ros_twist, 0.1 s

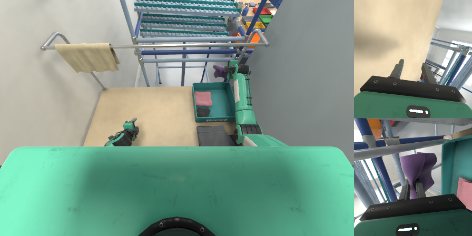R 842 -360 236, 81 2 -58, -58 -1 -81, 16. L 444 270 137, 79 1 -62, 62 1 79, 50. Base. Head 0 62. Camera 119 0 832, 47 0 -88, 0 -100 0

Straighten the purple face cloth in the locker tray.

right_twist: {linear: {x: 0.089, y: 0.003, z: -0.070}, angular: {x: -0.01, y: -0.12, z: -0.08}}
right_gripper: {position: 0.011}
left_twist: {linear: {x: 0.000, y: 0.000, z: 0.000}, angular: {x: 0.00, y: 0.00, z: 0.00}}
left_gripper: {position: 0.050}
cmd_vel: {linear: {x: 0.000, y: 0.000}, angular: {z: 0.00}}
head: {pan: 0.00, tilt: 0.00}
